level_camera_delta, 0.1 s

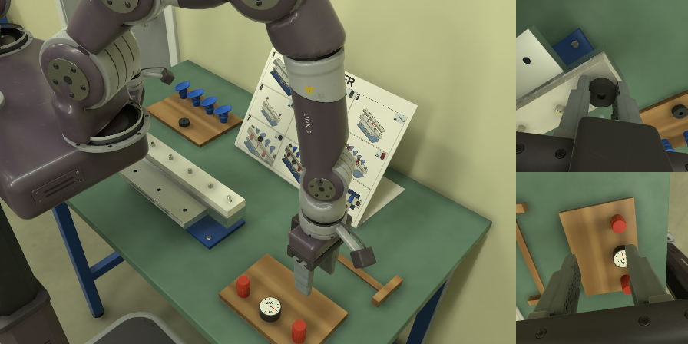R 94 665 510, 0 100 0, -70 0 -72, 50. L -287 702 966, 0 100 0, -6 0 100, 27. Base. Camera 838, 0 65 76, 100 0 0

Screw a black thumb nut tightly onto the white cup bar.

R500500500 L500500500500520500496 B500500500
